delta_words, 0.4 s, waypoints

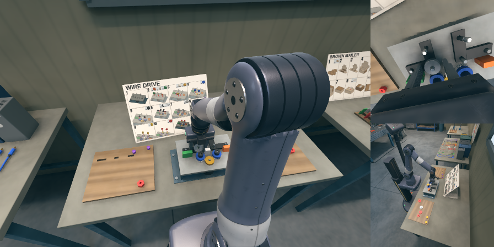R 57 577 412, 0 100 0, 99 0 17, 53. Base. Head -10 46. Camera 677, 0 72 70, 100 0 0

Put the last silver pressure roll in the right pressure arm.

R right 1 up 12 near 1 close 6 B500500500
